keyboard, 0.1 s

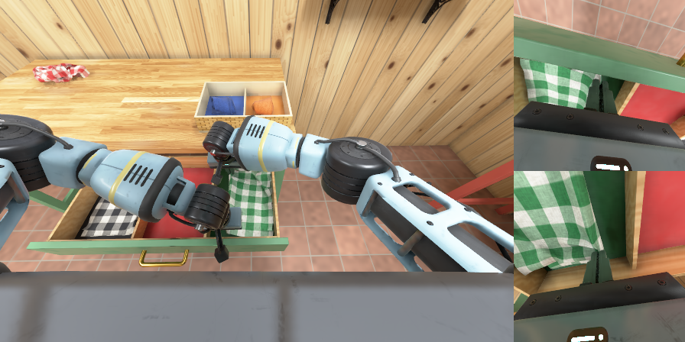R -96 519 364, -1 98 21, -100 0 -2, 2. L -94 519 160, 0 99 12, -100 0 -1, 4. Base. Head 0 55. Camera 1248, 0 82 57, 100 0 0

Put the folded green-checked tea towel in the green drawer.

R> a4 f3 s1 z2 L> a3 f2 j1 x1
